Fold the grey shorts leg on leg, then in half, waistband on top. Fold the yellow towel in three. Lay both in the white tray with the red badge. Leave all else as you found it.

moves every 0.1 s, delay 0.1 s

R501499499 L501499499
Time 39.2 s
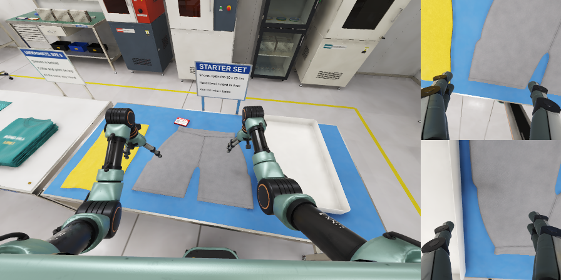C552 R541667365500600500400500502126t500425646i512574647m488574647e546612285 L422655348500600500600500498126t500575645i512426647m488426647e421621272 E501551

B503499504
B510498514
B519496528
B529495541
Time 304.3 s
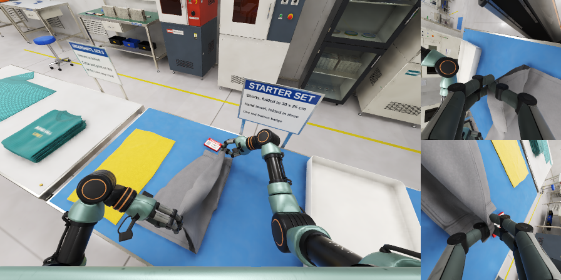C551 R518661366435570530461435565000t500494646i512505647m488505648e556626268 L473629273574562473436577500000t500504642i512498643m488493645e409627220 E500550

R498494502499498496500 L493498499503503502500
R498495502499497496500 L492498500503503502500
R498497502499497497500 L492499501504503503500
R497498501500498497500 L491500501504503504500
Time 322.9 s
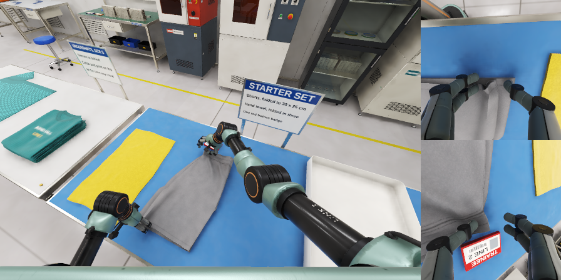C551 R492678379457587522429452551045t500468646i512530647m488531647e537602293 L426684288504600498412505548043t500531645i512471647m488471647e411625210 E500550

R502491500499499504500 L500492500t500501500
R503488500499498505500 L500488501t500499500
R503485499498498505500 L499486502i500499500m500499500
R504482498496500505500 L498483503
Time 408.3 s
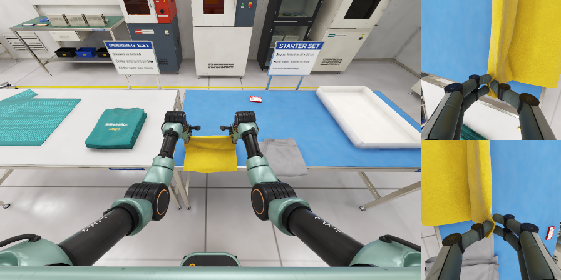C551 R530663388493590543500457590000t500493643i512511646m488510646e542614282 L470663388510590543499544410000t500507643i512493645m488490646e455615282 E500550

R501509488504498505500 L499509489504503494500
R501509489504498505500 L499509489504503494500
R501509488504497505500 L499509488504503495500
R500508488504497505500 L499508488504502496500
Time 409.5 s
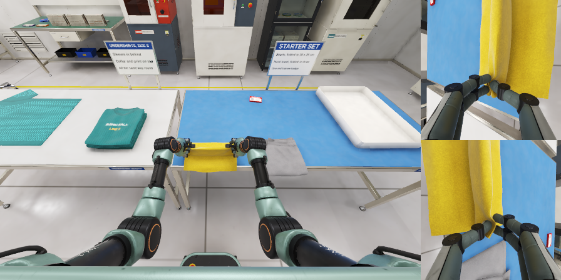C551 R530674377477580555500444583000t500493643i512511646m488510646e546626265 L470674378526579555499557418000t500507643i512493645m488490646e450626266 E500550

hold
hold
L500498498
hold
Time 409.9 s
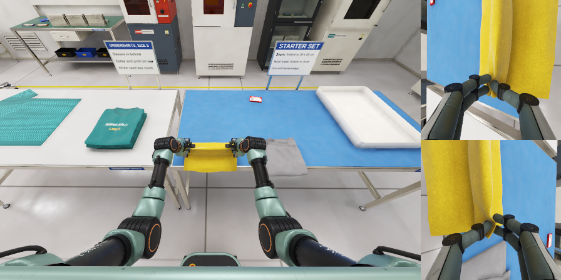C551 R530674377477580555500444583000t500493643i512511646m488510646e546626265 L470674377526580555499557418000t500507643i512493645m488490646e450626266 E500550

hold
hold
R501504495503500500500 L500504495502500500500
R501508491505500500500 L500509491504500500500
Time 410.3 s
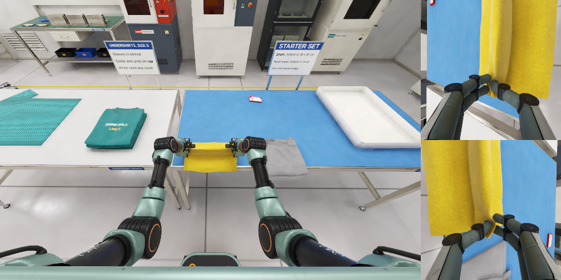C551 R530674377477580555500443582000t500493642i512511646m488510646e546626265 L470674377526579555499557418000t500507643i512493645m488490646e450626265 E500550

R501510487505500500500 L500510488505500499500
R501508488505500501500 L500508488505500499500
R500510488505500501500 L499509488505500499500
R500510489505500500500i500483492 L499509489505500500500
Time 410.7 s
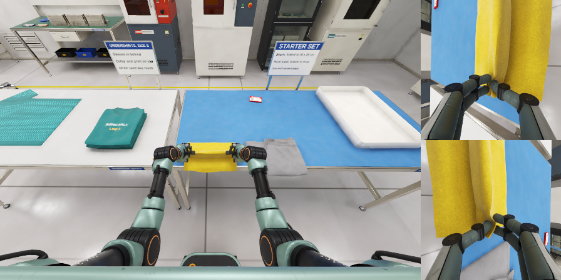C551 R530679372477575562501437577000t500493642i512511646m488510646e546629257 L470679372527574561500563423000t500507643i512492645m488490646e450629257 E500550

R500509489504499500500 L500510489505500500500
R500508489504499500500 L500509489505500500500
R501508489505500500500 L500508489504500500500
R500508488505500500500 L500508489504501500500
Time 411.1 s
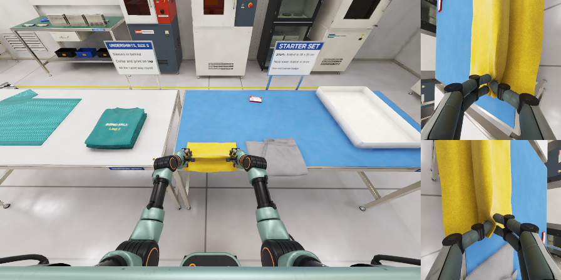C551 R530683368476572566500432574000t500494642i512512647m488510646e546631252 L469683369527571565500568427000t500507643i512492645m488490646e450631252 E500550

R500507489504500500500 L500507489505500500500
R500507489504500500500 L499507489505500500500
R500506489505500500500 L500507489504500500500
R500505490505500500500 L500505490504500500500
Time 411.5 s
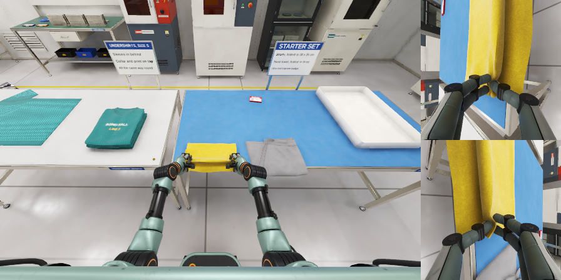C551 R530687364476566571500427568000t500494642i512512647m488510646e546632244 L469687364528566570500573431000t500507643i512492645m488490646e450632245 E500550

R501505491504500500500 L500505491504500500500
R501505491503500500500 L500505491504500500500
R500504492504500500500 L499504492504500500500
R500505492504500500500 L500504492503500500500
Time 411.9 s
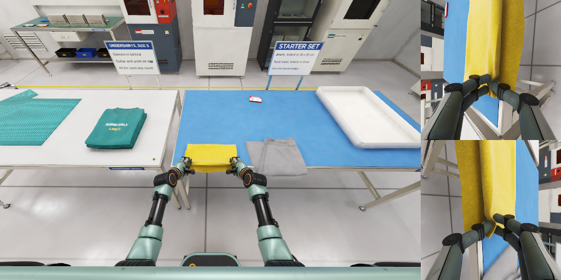C551 R530689360476562575500423564000t500494642i512512647m488510646e546633240 L469689361528562574500577436000t500507643i512492645m488490646e450633241 E500550

R500504492503500500500m500484493 L500504492503500500500
R500503493502500500500 L500503493503500500500
hold
R500500498501500500500
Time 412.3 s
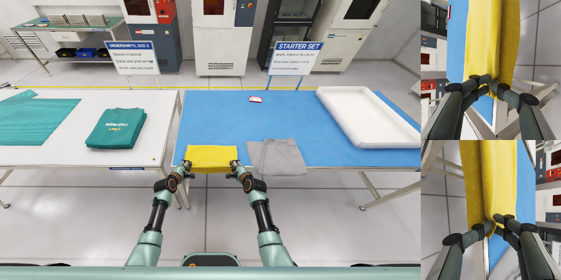C551 R530691358477560576500421562000t500494642i512512647m488510646e546633237 L469690359528559576500579438000t500507643i512492645m488490646e450633238 E500550

hold
hold
hold
hold
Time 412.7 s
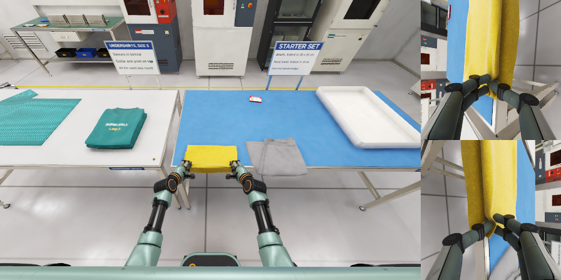C551 R530691358477560577500421561000t500494642i512512647m488510646e546633237 L469690359528559576500579438000t500507643i512492645m488490646e450633238 E500550

hold
R500499498501500501500 L500500498501500500500
R500499497502500501500 L500500496503500500500
R501500496503500500500 L500500495504500500500
R500500495504500500500 L500500495504500499500
R500500494505500500500 L500501494504500499500
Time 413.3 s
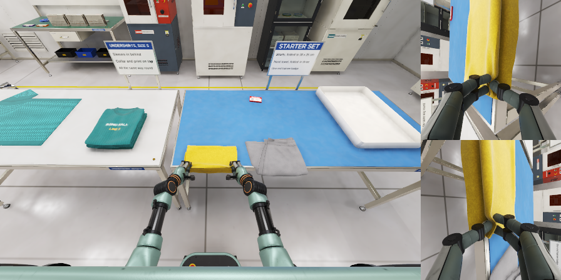C551 R530691357476557579501419559000t500494642i512512647m488510646e546633235 L470691357528556578500581442000t500507643i512492645m488490646e450633236 E500550

R500500494504500500500 L500501494504500500500
R501500495504500500500 L500501495504500500500
R501500496503500500500 L500500496503500500500
L499500497
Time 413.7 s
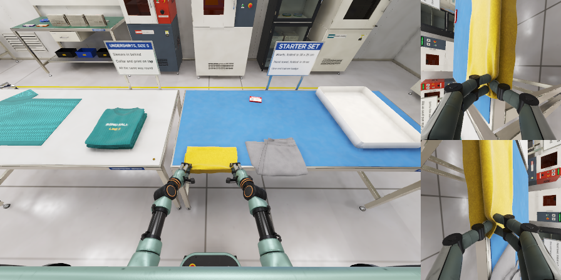C551 R530691356476552582501416554000t500494642i512512647m488510646e546633233 L470691356528552581500584446000t500506643i512492645m488490646e450633234 E500550

hold
hold
hold
hold
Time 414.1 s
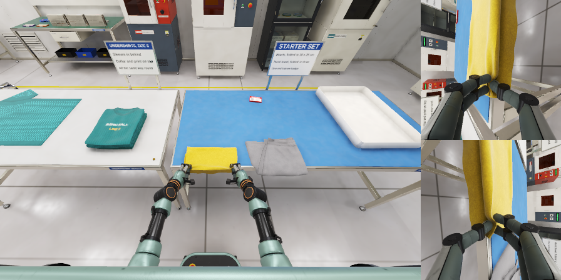C551 R530691355476552582501415553000t500494642i512512647m488510646e546633232 L469691355528551581500585447000t500506643i512492645m488490646e450633233 E500550

hold
hold
R500497498501499500500 L500496499501500500500
R500495498t500512494i500484493m500486493 L500494499t500487493i500511495m500514494
